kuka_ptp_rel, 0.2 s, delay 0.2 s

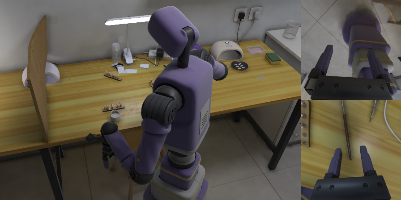R joints -22 49 38 95 56 -80 -3, 241 -460 71, 25 -7 -97, -29 -96 -1, 35. L joints 1 23 -20 115 20 -102 28, 254 150 -3, 0 0 -100, 0 -100 0, 68. Torso joints 338. Camera -242 783 995, 35 -68 -64, -88 -48 3

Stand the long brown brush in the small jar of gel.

R: PTP_REL {A1 3.00, A2 -1.05, A3 -5.20, A4 -3.57, A5 -2.05, A6 3.93, A7 -0.31}
R: GRIP(31.5)
